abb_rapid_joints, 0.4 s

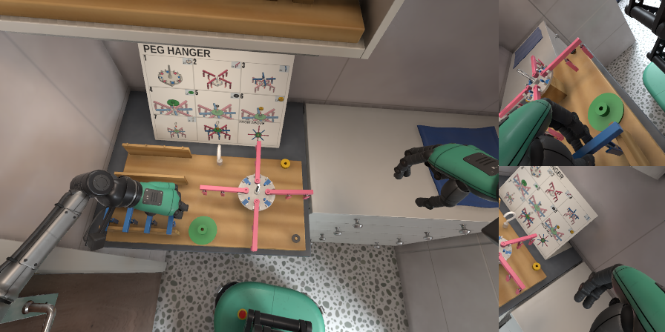R joints 158 35 -133 111 -60 47 -151, 452 -68 348, -1 -1 -100, 87 50 -2, 40, tips 15 19 124, 23 74 125, 7 74 125, -10 41 66, -22 39 60. L joints 42 95 -54 100 130 -66 -90, 367 408 96, 6 2 -100, -14 99 1, 7, tips 15 -36 124, 24 -58 125, 6 -58 125, -10 -40 61, -21 -40 55. Torso joints 322. Base. Camera 256 215 747, 40 2 -92, 18 -98 6
T_ROB_R: MoveAbsJ [157.9,35.5,-133.1,111.2,-59.8,46.6,-151.1], vmax, fine, tool0;
T_ROB_R: g_MoveTo 40.1;
T_ROB_R: Set_thumb [15.1,19.1,124.4];
T_ROB_R: Set_index [23.4,74.4,125.5];
T_ROB_R: Set_middle [6.7,74.0,125.3];
T_ROB_R: Set_ring [-10.1,40.6,66.3];
T_ROB_R: Set_little [-21.8,38.9,59.9];
T_ROB_L: MoveAbsJ [42.2,95.5,-54.0,100.4,129.5,-66.2,-89.9], vmax, fine, tool0;
T_ROB_L: g_MoveTo 6.7;
T_ROB_L: Set_thumb [15.3,-36.5,123.5];
T_ROB_L: Set_index [24.1,-58.4,125.1];
T_ROB_L: Set_middle [6.1,-57.9,125.3];
T_ROB_L: Set_ring [-9.7,-40.2,60.5];
T_ROB_L: Set_little [-21.0,-39.8,54.9];
Set_torso [322.0];
Set_base [0.0,0.0,0.0];

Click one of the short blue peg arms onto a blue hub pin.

T_ROB_R: g_MoveTo 39.8;
T_ROB_R: Set_thumb [15.2,19.0,124.4];
T_ROB_R: Set_index [23.6,73.8,125.6];
T_ROB_R: Set_middle [6.8,74.2,125.3];
T_ROB_R: Set_ring [-10.2,40.9,66.2];
T_ROB_R: Set_little [-21.5,38.9,60.0];
T_ROB_L: MoveAbsJ [42.5,95.6,-53.5,100.7,129.5,-66.8,-89.2], vmax, fine, tool0;
T_ROB_L: g_MoveTo 0.0;
T_ROB_L: Set_thumb [17.1,-54.7,116.2];
T_ROB_L: Set_index [22.5,-49.7,122.1];
T_ROB_L: Set_middle [5.5,-47.3,120.5];
T_ROB_L: Set_ring [-9.7,-41.1,57.1];
T_ROB_L: Set_little [-20.9,-40.0,53.1];
